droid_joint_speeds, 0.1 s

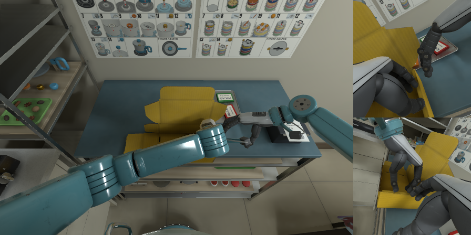R joints 36 47 -43 81 106 -64 -50, 434 -216 92, -25 33 -91, 50 85 18, 79, tips 15 0 125, 21 94 125, 4 94 125. L joints 43 -7 -73 81 0 -83 89, 434 -132 80, 4 -25 -97, -99 -17 1, 24, tips 16 -28 124, 21 -67 125, 4 -67 125. Torso joints 392. Base. Head 0 52. Camera 115 1 622, 62 0 -79, 0 -100 0

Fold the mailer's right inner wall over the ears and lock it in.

[0.22, 0.01, -0.18, 0.31, -0.39, -0.07, -0.01, 0.17, 0.000, 0.000, 0.000, 0.000, 0.000, 0.000, 0.000, 0.000, 0.000, 0.38, 0.13, -0.23, 0.38, 0.43, -0.32, 0.20, 0.73, 0.000, 0.000, 0.000, 0.000, 0.000, 0.000, 0.000, 0.000, 0.000, 0.004, 0.000, 0.000, 0.00, 0.00, 0.00]
